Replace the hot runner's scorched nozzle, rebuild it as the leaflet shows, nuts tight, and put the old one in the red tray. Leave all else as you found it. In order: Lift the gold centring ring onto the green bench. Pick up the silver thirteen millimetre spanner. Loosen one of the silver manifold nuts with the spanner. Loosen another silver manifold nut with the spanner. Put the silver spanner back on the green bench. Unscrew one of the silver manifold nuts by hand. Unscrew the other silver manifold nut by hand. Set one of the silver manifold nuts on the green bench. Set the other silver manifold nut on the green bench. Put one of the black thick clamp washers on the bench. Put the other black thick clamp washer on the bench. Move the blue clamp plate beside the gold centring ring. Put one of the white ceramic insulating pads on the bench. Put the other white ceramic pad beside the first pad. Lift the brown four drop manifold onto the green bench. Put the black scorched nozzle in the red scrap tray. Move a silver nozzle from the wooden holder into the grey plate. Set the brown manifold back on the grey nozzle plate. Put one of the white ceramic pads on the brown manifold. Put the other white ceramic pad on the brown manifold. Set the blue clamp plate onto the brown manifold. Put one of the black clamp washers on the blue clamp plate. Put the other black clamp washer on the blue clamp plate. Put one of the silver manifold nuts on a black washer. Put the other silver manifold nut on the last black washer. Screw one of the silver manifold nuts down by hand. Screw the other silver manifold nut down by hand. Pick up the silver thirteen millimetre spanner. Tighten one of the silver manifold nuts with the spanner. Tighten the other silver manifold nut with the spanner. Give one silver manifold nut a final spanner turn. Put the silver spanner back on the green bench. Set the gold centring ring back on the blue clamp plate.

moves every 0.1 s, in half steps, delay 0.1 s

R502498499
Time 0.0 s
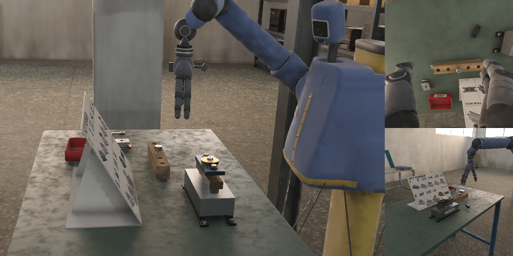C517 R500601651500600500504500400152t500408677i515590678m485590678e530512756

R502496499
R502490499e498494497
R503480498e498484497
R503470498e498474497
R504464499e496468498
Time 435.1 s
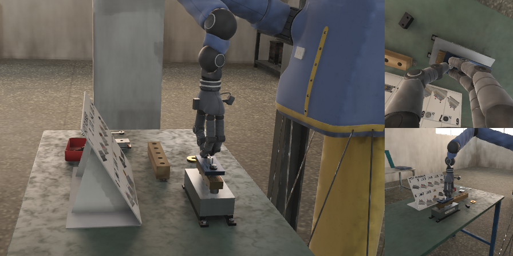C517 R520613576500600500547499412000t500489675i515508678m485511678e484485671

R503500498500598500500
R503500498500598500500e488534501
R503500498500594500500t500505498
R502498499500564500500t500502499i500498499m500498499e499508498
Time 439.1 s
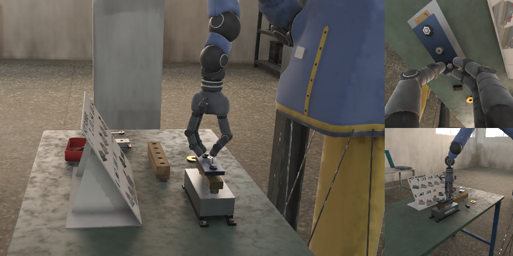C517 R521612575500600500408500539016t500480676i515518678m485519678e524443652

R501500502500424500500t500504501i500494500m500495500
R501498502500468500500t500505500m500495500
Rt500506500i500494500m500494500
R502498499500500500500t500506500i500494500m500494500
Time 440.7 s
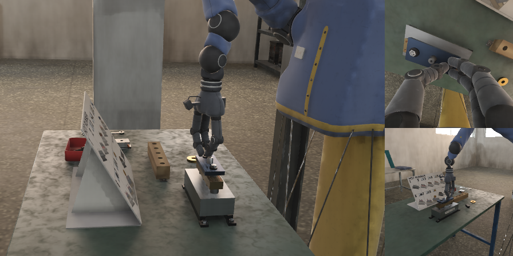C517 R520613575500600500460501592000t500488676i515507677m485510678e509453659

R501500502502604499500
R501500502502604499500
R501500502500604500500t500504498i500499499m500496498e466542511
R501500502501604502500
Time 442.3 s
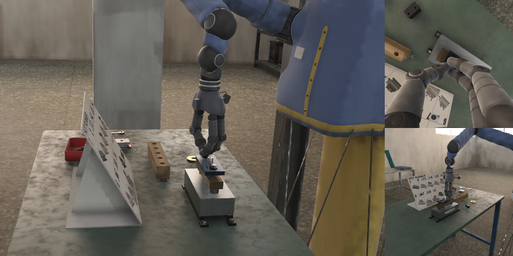C517 R520612577500600500557500418000t500491676i515505677m485507676e486481670

R506502498500598500500e485536504
R505502496500598500500
R505502496500598500500e485536504
R505500496500596500500m500499500
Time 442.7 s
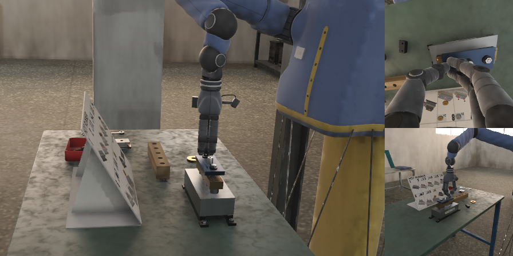C517 R520612577500600500489500401000t500491676i515504676m485507676e483488671

R505500496500570500500t500501499i500503501m500501500
Rt500495500i500508501m500506501
Rt500490501i500513502m500510502
R503500498500500500500t500490501i500513502m500510501
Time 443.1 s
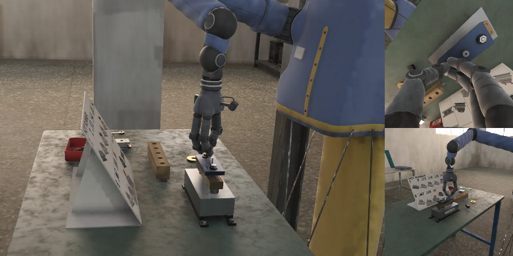C517 R521612577500600500444500417000t500490675i515506676m485508677e481493671

Rt500493501i500510502
Ri500504500m500503500
Rt500499500i500501500
R503490498
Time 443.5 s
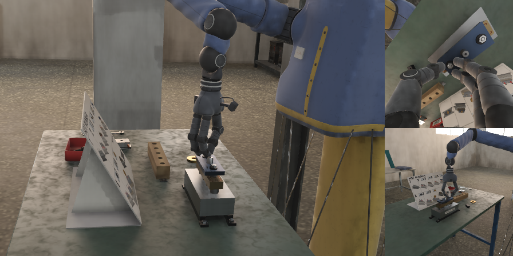C517 R521612576500600500443500418016t500480677i515519678m485518678e481493671

R503478498
R503468498e508470504
R503468500e512460503
R504476499e508470504
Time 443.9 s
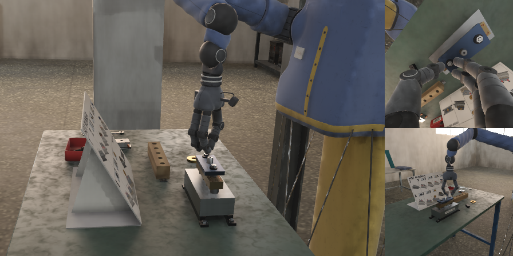C517 R520608576500600500444500417016t500480677i515519678m485518678e482490672

hold
R502496499
hold
R502498499
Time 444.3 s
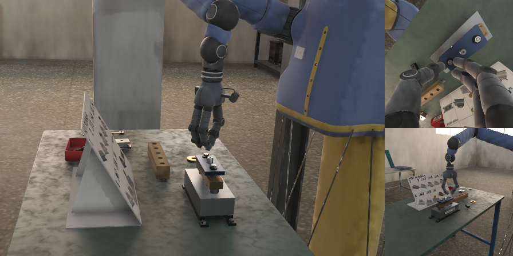C517 R521606576500600500444500417016t500480677i515519678m485518678e483486672

hold
Rt500499501i500501501m500502501
Rt500486505i500514505m500515505
Rt500463507i500538506m500538506
Rt500443502i500552502m500557502
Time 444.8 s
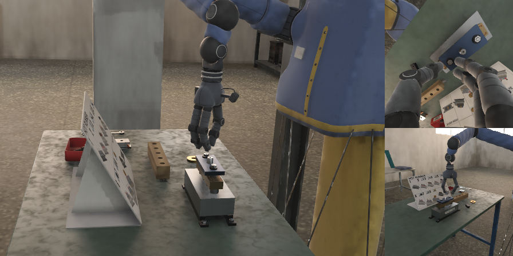C517 R521606576500600500444500417033t500471680i515527682m485527681e483486672

Rt500448496i500551496m500556495
Rt500465493i500536494
Rt500483495i500520495m500517495
Ri500509497
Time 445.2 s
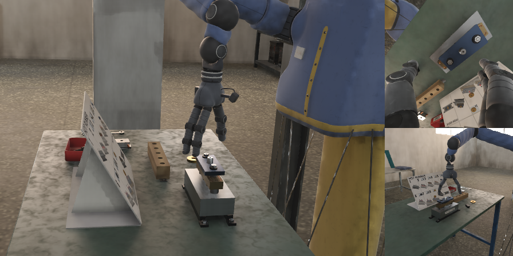C517 R521606576500600500444500417151t500412678i515585680m485587679e483486672

Rt500497499
R498498504498498501500t500505500i500495500m500494500
R487498520498490501500t500512500i500488500m500488500
R473498541500476500500i500489500m500489500
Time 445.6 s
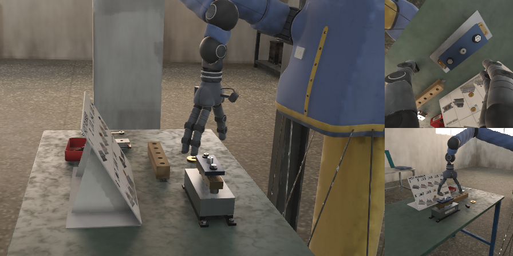C517 R520606577500600499445499417151t500412678i515586679m485586679e483486673

R457504565500448500500t500509499i500490499m500490499e479486566
R443510581498424501500t500507499i500490499m500489499e477482585
R438516590498414501500t500506500i500489500m500489500e475486597
R434518592500414500500t500506500i500488500m500488500e478490600
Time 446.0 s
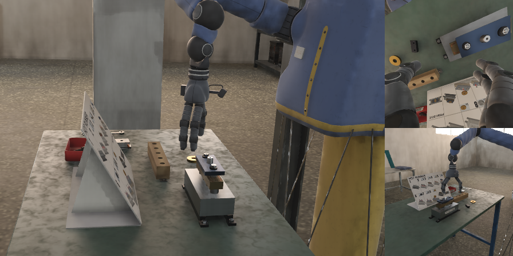C517 R510608591500600499483499401123t500425677i515571678m485570678e479483686

R434518592500416500500t500507500i500488500m500487500e490474590
R438518590500418500500t500508500i500488500m500488500e494472588
R436518588498418501500t500508499i500488500m500488500e492484589
R436520591500420500500t500508500i500488500m500488498e492496589
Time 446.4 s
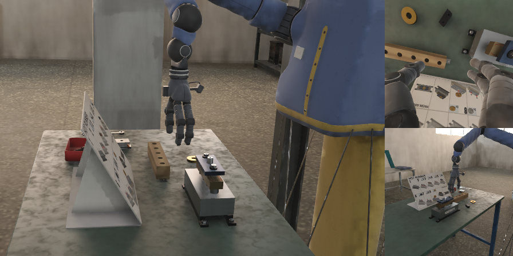C517 R496612611501600498544498410100t500433677i515556678m485556678e477478706

R434520592500420500500t500509500i500488494m500488493e495498586
R436522591500420500500t500510500i500488489m500488488e497498582
R435520589500420500500t500510500i500487484m500487485e500496576
R436520588500422500500t500510499i500489488m500489489e502498569
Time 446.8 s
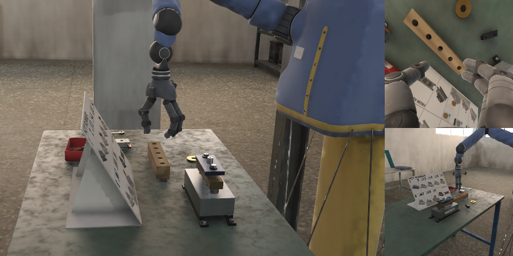C517 R482618631503600498586496449072t500445677i515540670m485539668e476476725

R438522590500422500500t500512491i500490493m500490494e504498565
R438522590500422500500t500512486i500491498m500491498e506498558
R435520589501424502500t500512484i500494499m500495499e506498551
R436522591503422500500t500510490i500495500m500495500e507498545
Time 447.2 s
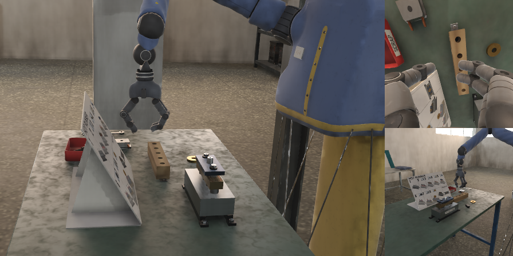C517 R469623650505600499600495504043t500461666i515527660m485526660e477475739

R436522591503422500500t500508495i500495500m500495500e506498538
R436522588503424500500t500506499e507496532
R436522588501424502500t500505500i500497500e506496528
R440524586501426502500t500506500e505504529
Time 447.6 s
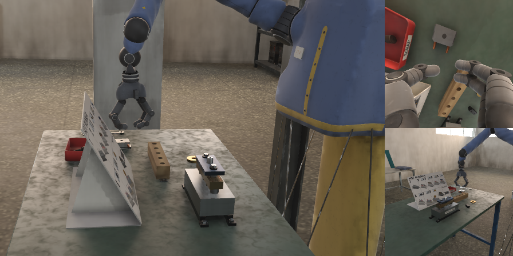C517 R455628670505600503582494557028t500471658i515522660m485521660e479474748

R441522585503428500500t500503500e499522541
R440522586503428500500t500506498i500495498m500496498e495540556
R440524586503428500500t500501500i500499500m500500501e495546559
R439526589503426500500t500504499i500497499m500497499e497548562
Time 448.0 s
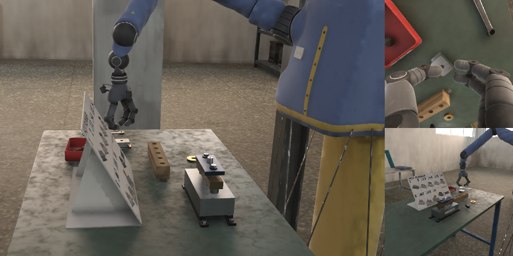C517 R441634689503600506542493591020t500477657i515519659m485519659e480477757

R441526587502426503500t500501501i500502501m500502501e499548558
R436528591502426503500e501548557
R434530592502430503500m500502501e502550556
R445528579501452502500e501554552
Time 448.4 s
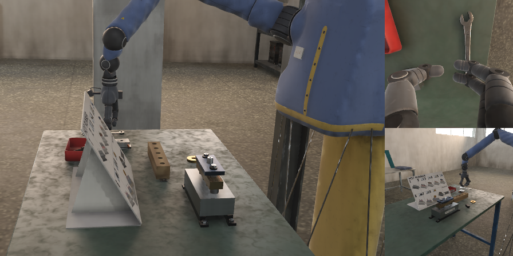C517 R428640708500600507490493599020t500478658i515520660m485520660e480486770

R461524557501478502500e499556541
R480514530e497542522
R494504509e497524510
hold
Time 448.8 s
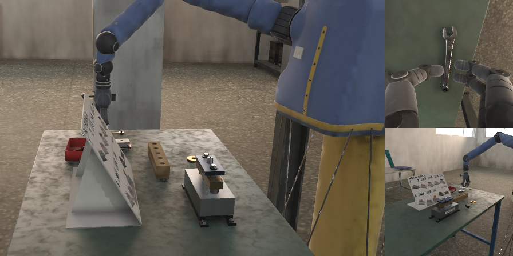C517 R420645719499600507474493596020t500478658i515520660m485521660e481495780

hold
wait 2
R502496499
R500494497
hold
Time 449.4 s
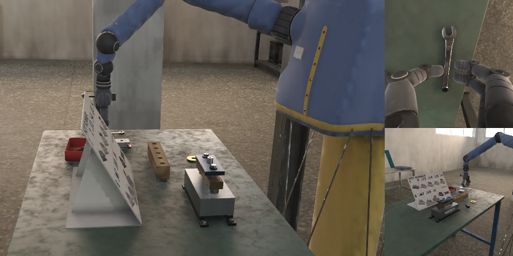C517 R420645719498600507474492596020t500478658i515520660m485521660e481496780

hold
hold
R503512498e493528500
R505526496500502500500e490548507
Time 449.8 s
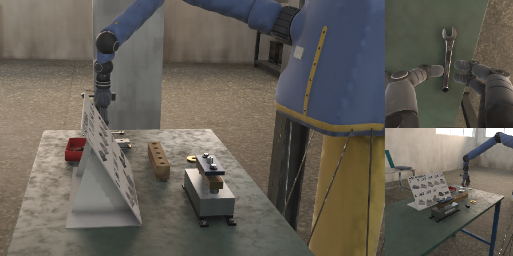C517 R420645718498600507474492596020t500478658i515520660m485521660e481496780

R504530499e492552509
R503520500e494538505
R502508499e496526505
hold
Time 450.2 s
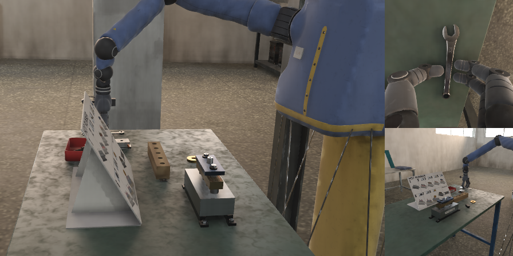C517 R420651718499600507475492597020t500478658i515520660m485521660e480503782

hold
Rt500504501i500496500m500496500
Rt500505501i500495500m500495500
Ri500495500m500495500
